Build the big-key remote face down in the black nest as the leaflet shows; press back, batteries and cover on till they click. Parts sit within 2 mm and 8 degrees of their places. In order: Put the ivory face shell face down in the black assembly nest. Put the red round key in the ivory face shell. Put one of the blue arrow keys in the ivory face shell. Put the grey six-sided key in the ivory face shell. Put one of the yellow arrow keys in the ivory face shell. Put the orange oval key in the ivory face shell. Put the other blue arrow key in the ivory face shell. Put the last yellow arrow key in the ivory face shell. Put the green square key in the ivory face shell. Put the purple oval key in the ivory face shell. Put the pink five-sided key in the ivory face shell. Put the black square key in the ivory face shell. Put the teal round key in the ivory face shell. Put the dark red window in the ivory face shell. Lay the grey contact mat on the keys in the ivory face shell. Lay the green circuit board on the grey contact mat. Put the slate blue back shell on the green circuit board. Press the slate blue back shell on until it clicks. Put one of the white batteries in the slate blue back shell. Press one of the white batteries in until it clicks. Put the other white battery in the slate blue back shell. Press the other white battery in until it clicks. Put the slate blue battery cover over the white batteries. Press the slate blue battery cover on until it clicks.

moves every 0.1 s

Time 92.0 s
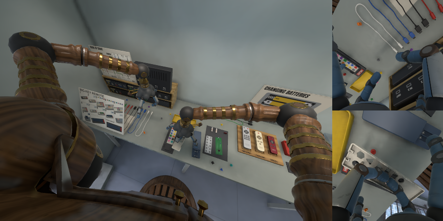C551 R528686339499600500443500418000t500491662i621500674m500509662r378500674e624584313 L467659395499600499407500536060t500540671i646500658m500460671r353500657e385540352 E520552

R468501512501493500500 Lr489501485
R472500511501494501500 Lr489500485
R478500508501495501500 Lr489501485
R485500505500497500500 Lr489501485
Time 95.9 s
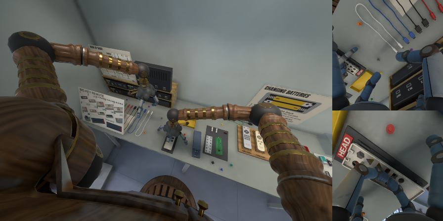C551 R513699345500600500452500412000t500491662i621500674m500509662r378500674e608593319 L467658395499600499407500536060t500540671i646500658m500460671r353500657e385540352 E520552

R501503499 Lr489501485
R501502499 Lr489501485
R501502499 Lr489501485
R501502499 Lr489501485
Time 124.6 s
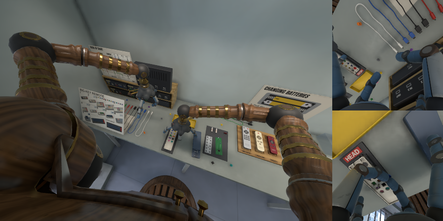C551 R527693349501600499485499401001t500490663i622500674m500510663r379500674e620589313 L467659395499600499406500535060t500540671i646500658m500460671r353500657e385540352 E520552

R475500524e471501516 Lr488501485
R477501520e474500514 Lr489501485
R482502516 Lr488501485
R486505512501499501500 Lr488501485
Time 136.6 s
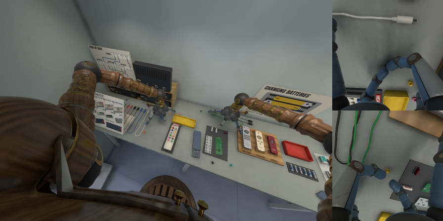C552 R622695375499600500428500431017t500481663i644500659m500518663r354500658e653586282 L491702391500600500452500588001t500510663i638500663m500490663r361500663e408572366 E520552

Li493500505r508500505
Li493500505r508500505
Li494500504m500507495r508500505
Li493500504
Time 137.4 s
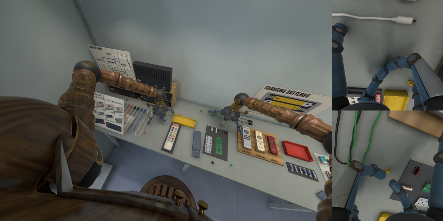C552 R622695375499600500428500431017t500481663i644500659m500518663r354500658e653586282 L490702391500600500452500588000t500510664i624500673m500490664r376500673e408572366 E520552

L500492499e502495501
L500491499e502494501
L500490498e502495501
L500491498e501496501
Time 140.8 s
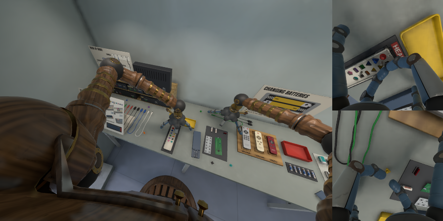C552 R622697375499600500428500431017t500481663i644500659m500518663r354500658e653587282 L522699363500600499508501600000t500510664i621500674m500490664r379500675e434572373 E520552

L499501499m500506496
L499501499
L499501499
L499501499
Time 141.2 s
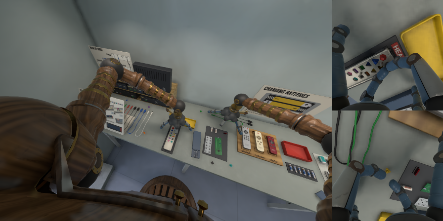C552 R622697375499600500428500431017t500481663i644500659m500518663r354500658e653587282 L522700363500600499508501600000t500510664i621500674m500490664r379500675e434572373 E520552

L499501499
L499501500
hold
L500500499
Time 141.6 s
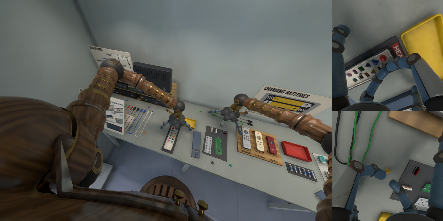C552 R622697375499600500428500431017t500481663i644500659m500518663r354500658e653587282 L522700363500600499508501600000t500510664i621500674m500490664r379500675e434573373 E520552

hold
hold
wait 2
Lt500497498m500503498
Lt500500499m500501500
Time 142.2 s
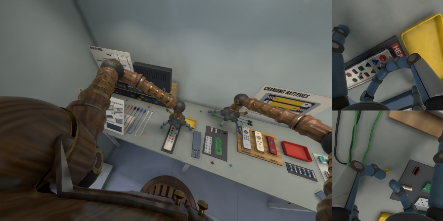C552 R622697375499600500428500431017t500481663i644500659m500518663r354500658e653587282 L522700363500600499508501600000t500510664i621500674m500490664r379500675e435573373 E520552

Lt500501500m500499500
Lt500502500m500498500
Lt500503500m500497499
Lt500503500i509500495m500496500r491500495
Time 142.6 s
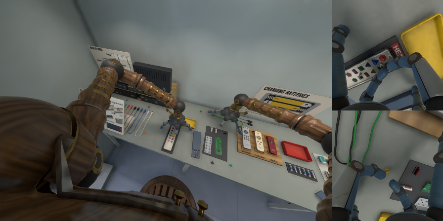C552 R622697375499600500428500431017t500481663i644500659m500518663r354500658e653587282 L522700363500600499508501600005t500512663i621500674m500488664r379500675e435573373 E520552

Li517500490m500498499r484500490
Li518500489r484500489
Li516500489r486500489
Li510500493r489500492
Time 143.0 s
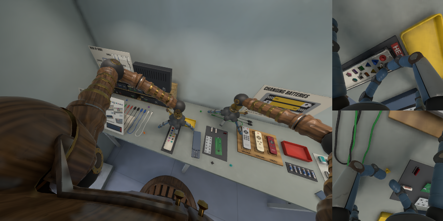C552 R622697375499600500428500431017t500481663i644500659m500518663r354500658e653587282 L522700363500600499508501600007t500513663i641500662m500486663r361500663e435573373 E520552

L499499499i507500495r492500494
L499498499
L499495499i501500499r499500499
L499492499i501500499
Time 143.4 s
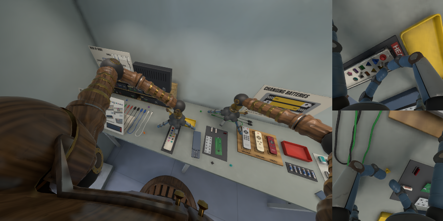C552 R622697375499600500428500431017t500481663i644500659m500518663r354500658e653587282 L522699363500600499508501600007t500513663i644500660m500486663r355500658e434572373 E520552

L499489500r499500499
L499486500i503500497r499500499
L500488499
L500494499
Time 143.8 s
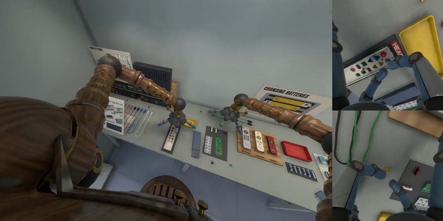C552 R622697375499600500428500431017t500481663i644500659m500518663r354500658e653587282 L522694363500600500508500600007t500513663i644500660m500486663r354500658e433569373 E520552

hold
hold
hold
L497497504500498500500
L494495510501495500500
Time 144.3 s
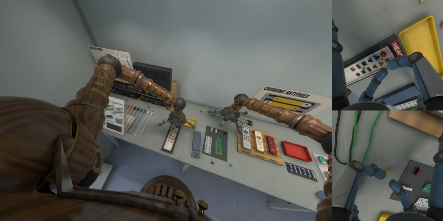C552 R622697375499600500428500431017t500481663i644500659m500518663r354500658e653587282 L521694364500600499506501600007t500513663i644500660m500486663r354500658e433569373 E520552

L491494517501491500500e493496499
L489494522500488500500e492496499
L488496527500487500500
L489499530500486500500
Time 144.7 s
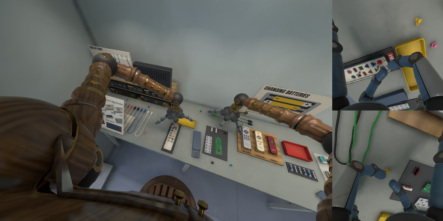C552 R622696375499600500428500431017t500481663i644500659m500518663r354500658e653586282 L517691373500600500490500599007t500513663i644500660m500486663r354500658e428566373 E520552

L489499534500486500500
L489500536500486500500e496504499
L490501537501486500500
L491502536501487500500
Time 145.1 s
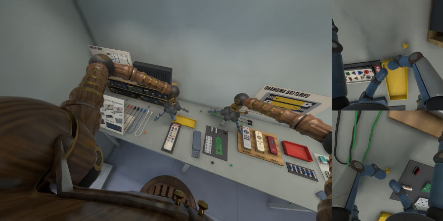C552 R622696375499600500428500431017t500481663i644500659m500518663r354500658e653586282 L513691389500600500469500595007t500513663i644500660m500486663r354500658e425567372 E520552

L493506531500490500500
L495509527501493500500
L498510519501495500500e509510501
L499508512501497500500
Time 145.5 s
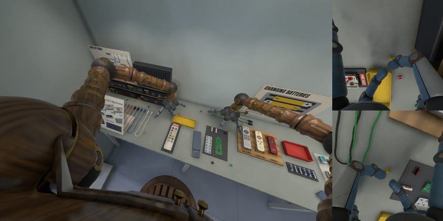C552 R622696375499600500428500431017t500481663i644500659m500518663r354500658e653586281 L511695401500600499457501590007t500513663i644500660m500486663r354500658e426571371 E520552

L499504505
hold
hold
L500502500
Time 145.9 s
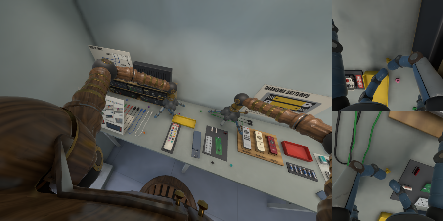C552 R622696375499600500428500431017t500481663i644500659m500518663r354500658e653586282 L511696403500600500456500590007t500513663i644500660m500486663r354500658e426572372 E520552

L500505501
L499507501
L499507500
L499506499
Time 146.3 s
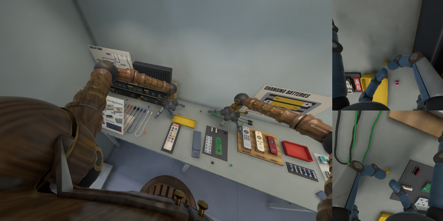C552 R622696375499600500428500431017t500481663i644500659m500518663r354500658e653586282 L511699403500600500456500590007t500513663i644500660m500486663r354500658e427575371 E520552

L499506499
L499505499
L500505499
L500503499
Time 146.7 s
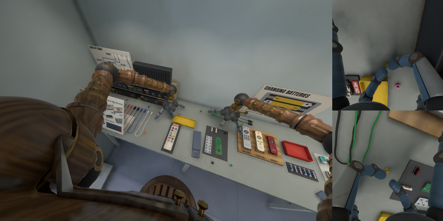C552 R622696375499600500428500431017t500481663i644500659m500518663r354500658e653586282 L511702404500600500456500590007t500513663i644500660m500486663r354500658e427577371 E520552

L499502499
L499501499
hold
hold
Lt500494500i502500498m500505500
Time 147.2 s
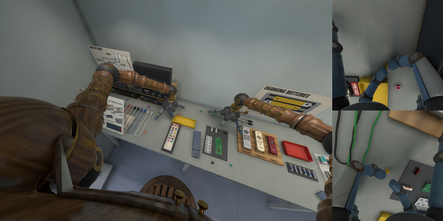C552 R622696375499600500428500431017t500481663i644500659m500518663r354500658e653586282 L511703403500600500456500590007t500513663i644500660m500486663r354500658e427577371 E520552

hold
Lt500494499m500505499
Lt500499498m500502498
Lt500498497i501500499m500505496r504500503
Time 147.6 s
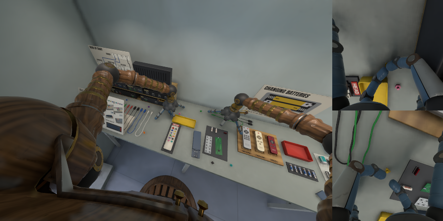C552 R622696375499600500428500431017t500481663i644500659m500518663r354500658e653586282 L511703404500600500456500590001t500509664i642500661m500489664r354500658e427577371 E520552

Lt500497497i497500502m500506495r507500506
Li494500505r508500506
Li494500504r508500506
Li497500502r508500506
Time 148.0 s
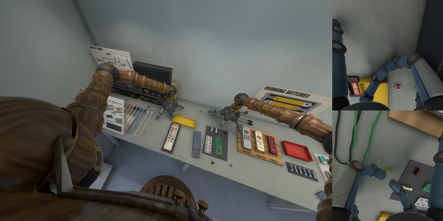C552 R622696375499600500428500431017t500481663i644500659m500518663r354500658e653586282 L511703404500600500456500590001t500509663i635500667m500489663r362500664e427577371 E520552

Li498500502r508500505
Li494500504r508500505
Li495500503r508500505
Li498500501r506500504
